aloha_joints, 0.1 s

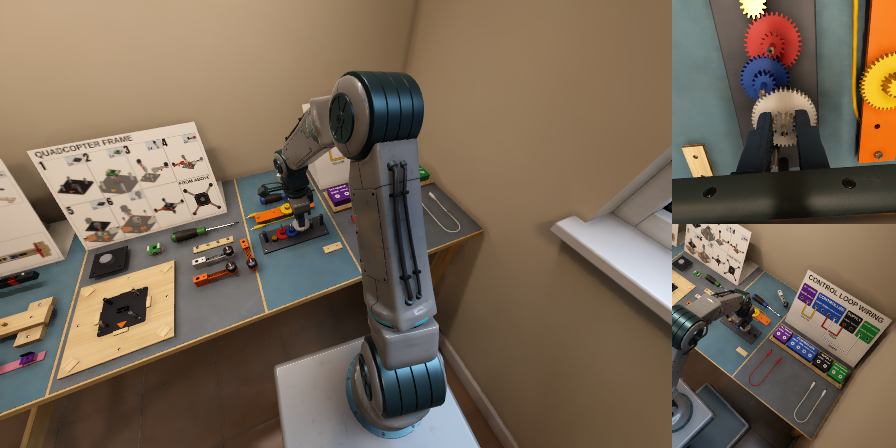R joints 6 31 19 106 -14 44 106, 548 76 48, 1 0 -100, 100 8 1, 18. Torso joints 434. Base. Camera -1 127 643, 63 -20 -75, -29 -96 0
[0.104, 0.538, 0.332, 1.855, -0.240, 0.776, 1.843, 0.17, 0.434, 0.000, 0.000, 0.000]

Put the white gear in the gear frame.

[0.103, 0.536, 0.332, 1.857, -0.240, 0.775, 1.844, 0.30, 0.434, 0.000, 0.000, 0.000]
